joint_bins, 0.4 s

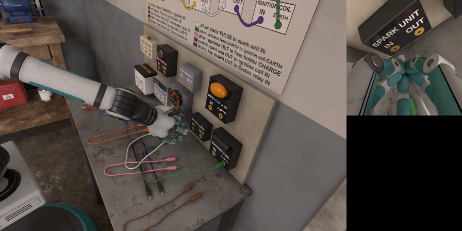R joints 40 2 113 49 25 117, 581 -331 77, 74 -20 -64, -62 16 -77, 10, tips 0 -12 145, 11 -4 144, 9 10 145, -9 10 145, -11 -4 144. Torso joints 358. Base. Camera 145 -693 553, 59 55 -59, 71 -70 5

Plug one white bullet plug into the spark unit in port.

127 128 128 127 127 130 0 128 128 128 128 128 128 128 128 128 128 128 128 128 128 128 128 128 128 128
